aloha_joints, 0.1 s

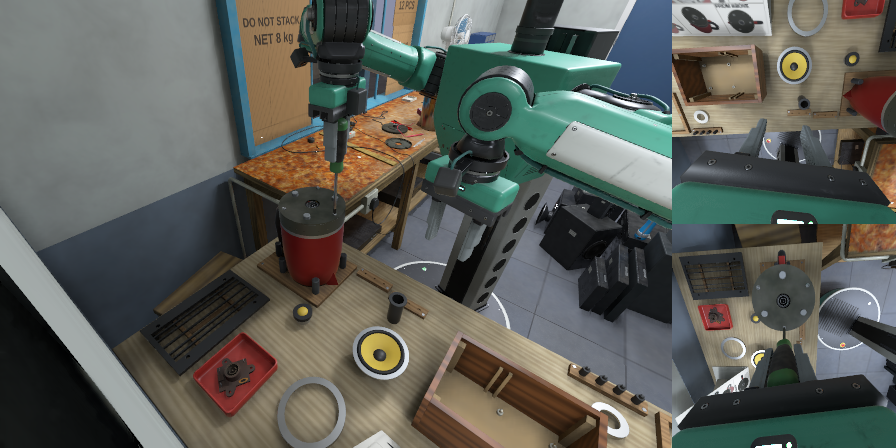R joints 107 9 -88 80 106 -98 -49, 583 50 365, 1 0 -100, -85 -53 -1, 29. L joints 96 58 -80 116 -81 102 -110, 505 283 297, 0 0 -100, 20 -98 0, 50. Torso joints 600. Base. Camera 837 516 602, -39 -69 -61, -88 46 4
[1.678, 1.017, -1.403, 2.016, -1.410, 1.779, -1.922, 0.46, 1.873, 0.162, -1.529, 1.403, 1.844, -1.703, -0.860, 0.26, 0.600, 0.000, 0.000, 0.000]

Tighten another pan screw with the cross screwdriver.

[1.679, 1.016, -1.403, 2.014, -1.409, 1.779, -1.923, 0.46, 1.896, 0.166, -1.572, 1.408, 1.874, -1.669, -0.405, 0.00, 0.599, 0.000, 0.000, 0.000]
